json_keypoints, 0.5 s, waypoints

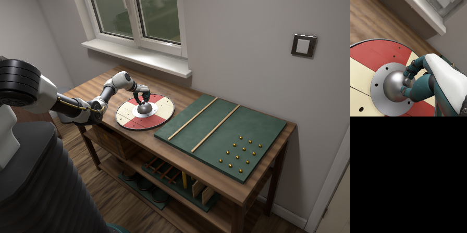R 607 -357 75, 0 0 -100, 77 -64 0, 23, tips 15 27 124, 24 66 125, 6 66 125, -10 41 62, -21 39 56. Base. Camera -532 -626 814, 79 7 -60, 0 -99 -11
{"arm": {"points": [606.6, -356.7, 194.8, 590.5, -342.7, 74.7, 623.8, -370.7, 74.9], "thumb": [14.7, 27.4, 124.3], "index": [23.8, 65.8, 125.4], "middle": [6.1, 66.0, 125.0], "ring": [-10.2, 41.2, 62.2], "little": [-21.4, 39.1, 56.2]}, "base": [0.0, 0.0, 0.000]}

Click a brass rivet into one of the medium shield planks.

{"arm": {"points": [606.9, -357.4, 203.7, 578.4, -333.0, 83.6, 636.4, -381.9, 83.9], "thumb": [14.7, 9.5, 124.3], "index": [23.8, 84.7, 125.4], "middle": [6.1, 84.0, 125.0], "ring": [-10.1, 40.2, 65.6], "little": [-20.7, 39.2, 59.6]}, "base": [0.0, -0.3, 0.000]}
